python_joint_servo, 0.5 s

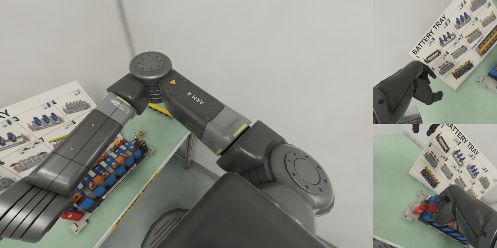R joints 103 -1 -99 114 56 -83 105, 347 135 115, 1 4 -100, 96 29 2, 5, tips 15 31 124, 16 58 125, 7 45 62, -10 43 56, -22 42 51. L joints 117 78 -98 123 77 -73 46, 436 320 213, -1 0 -100, -100 4 1, 24, tips 15 -19 124, 15 -74 125, 6 -43 74, -10 -40 66, -21 -39 59. Torso joints 264. Base. Head -42 45. Camera 84 -52 532, 48 -47 -74, -67 -74 5
right.servo_j([1.802, -0.022, -1.735, 1.998, 0.982, -1.454, 1.834])
right.gripper.move(0.005)
right.move_thumb(0.015, 0.031, 0.124)
right.move_index(0.016, 0.058, 0.125)
right.move_middle(0.007, 0.045, 0.062)
right.move_ring(-0.010, 0.043, 0.056)
right.move_little(-0.022, 0.042, 0.051)
left.servo_j([2.050, 1.353, -1.719, 2.146, 1.340, -1.272, 0.795])
left.gripper.move(0.024)
left.move_thumb(0.015, -0.019, 0.124)
left.move_index(0.015, -0.074, 0.125)
left.move_middle(0.006, -0.043, 0.074)
left.move_ring(-0.010, -0.040, 0.066)
left.move_little(-0.021, -0.039, 0.059)
torso.move(0.264)
base.move(0.000, 0.000, 0.000)
head.move(-0.732, 0.787)

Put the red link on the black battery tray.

right.servo_j([1.789, -0.026, -1.748, 1.993, 0.967, -1.449, 1.839])
right.gripper.move(0.000)
right.move_thumb(0.017, 0.048, 0.118)
right.move_index(0.019, 0.042, 0.119)
right.move_ring(-0.010, 0.044, 0.055)
left.move_thumb(0.015, -0.020, 0.124)
left.move_ring(-0.010, -0.041, 0.065)
head.move(-0.729, 0.787)
